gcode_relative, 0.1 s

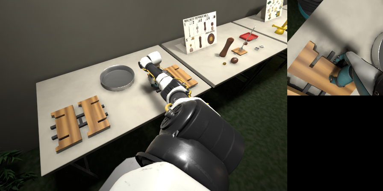R 318 -688 46, -29 -63 -72, 31 65 -70, 33, tips 15 23 124, 24 71 126, 6 71 125, -10 40 66, -22 39 59. Base. Head -55 50. Camera 35 -70 702, 37 -52 -77, -82 -57 0

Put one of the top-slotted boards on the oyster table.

G91 G1 X-0.3 Y-0.7 Z4.2 A0.0 B0.0 C0.0 S32.5
